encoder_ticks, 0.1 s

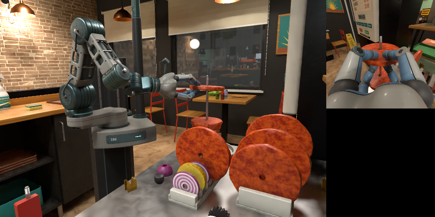R joints 62 -100 15 137 -63 -31 83, 302 320 296, 3 99 -10, 71 -9 -70, 20, tips 0 -20 154, 20 0 156, 0 19 155, -19 0 154. Torso joints 564. Base. Camera 1122 -96 382, -93 31 -19, 32 95 -3
2754,909,2215,3602,1331,1699,2990,20,0,-20,154,20,0,156,0,19,155,-19,0,154,564,0,0,2048

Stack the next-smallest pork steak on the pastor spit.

2787,881,2343,3583,1301,1674,2892,5,0,3,140,-21,0,124,2,-19,127,17,0,128,566,0,0,2048
